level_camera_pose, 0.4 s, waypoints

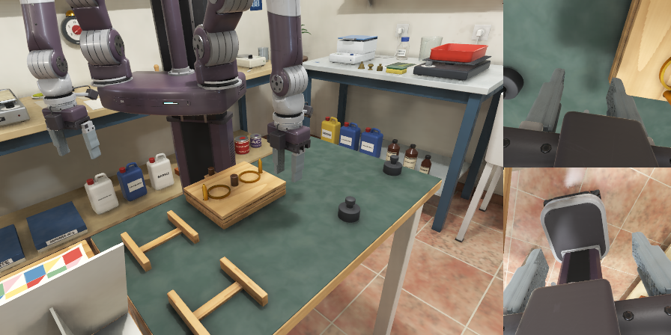R -479 330 744, 0 100 0, -96 0 29, 94. L 70 379 668, -1 100 0, -66 0 75, 48. Base. Camera 490, -3 48 88, 100 5 0
R380582436500600500404500529094 L517595417499600500434500575048 B500500500

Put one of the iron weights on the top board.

L553603406500600500434500575049
